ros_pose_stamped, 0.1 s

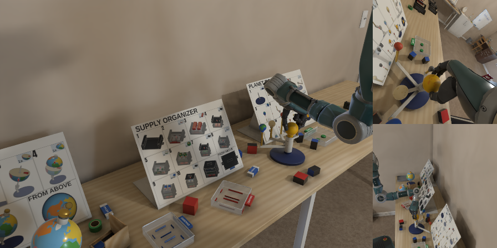R 340 -442 153, 0 0 -100, -66 -75 0, 43, tips 8 19 124, 24 77 125, 7 77 125, -10 43 56, -22 41 51. Base. Camera 66 713 709, 52 -73 -44, -82 -57 -2
pose: {position: {x: 0.3404, y: -0.4417, z: 0.1526}, orientation: {x: -0.936, y: 0.352, z: -0.002, w: 0.000}}
gripper: {position: 0.0429}
thumb: {thumb_x: 0.0081, thumb_y: 0.0194, thumb_z: 0.1236}
index: {index_x: 0.0244, index_y: 0.0774, index_z: 0.1255}
middle: {middle_x: 0.0066, middle_y: 0.0774, middle_z: 0.1251}
ring: {ring_x: -0.0102, ring_y: 0.0430, ring_z: 0.0561}
little: {little_x: -0.0218, little_y: 0.0414, little_z: 0.0507}
base: {forward: 0.0000, left: 0.0000, turn_left: 0.000}

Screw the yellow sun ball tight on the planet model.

pose: {position: {x: 0.3414, y: -0.4416, z: 0.1522}, orientation: {x: -0.932, y: 0.363, z: -0.001, w: 0.002}}
gripper: {position: 0.0283}
thumb: {thumb_x: 0.0217, thumb_y: 0.0349, thumb_z: 0.1211}
index: {index_x: 0.0228, index_y: 0.0693, index_z: 0.1243}
middle: {middle_x: 0.0062, middle_y: 0.0684, middle_z: 0.1227}
ring: {ring_x: -0.0105, ring_y: 0.0425, ring_z: 0.0558}
little: {little_x: -0.0214, little_y: 0.0414, little_z: 0.0507}
base: {forward: 0.0000, left: -0.0001, turn_left: -0.001}
